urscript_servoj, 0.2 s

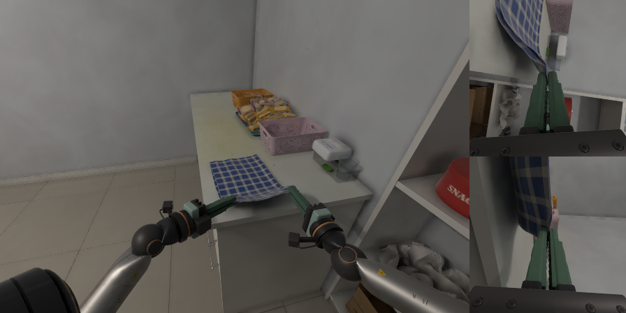R joints 70 16 -97 85 -39 -27 -153, 575 131 831, 68 73 -6, 9 0 100, 3. L joints -22 20 16 136 -133 37 81, 444 265 832, 95 -28 -16, 20 10 97, 3. Torso joints 197. Head 32 33. Camera 115 47 1238, 71 45 -54, 53 -85 0
servoj([1.2131, 0.2712, -1.6961, 1.4765, -0.6746, -0.4785, -2.6650]) # right
rq_move(246) # right
servoj([-0.3869, 0.3455, 0.2813, 2.3743, -2.3208, 0.6500, 1.4067]) # left
rq_move(246) # left
set_torso([0.197])
set_head([0.5598, 0.5749])

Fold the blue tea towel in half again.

servoj([1.3975, 0.2483, -1.7900, 1.5158, -0.4868, -0.5135, -2.6164]) # right
rq_move(238) # right
servoj([-0.2351, 0.4811, 0.3947, 2.3968, -2.1698, 0.9139, 1.5727]) # left
rq_move(238) # left
set_head([0.5579, 0.5744])
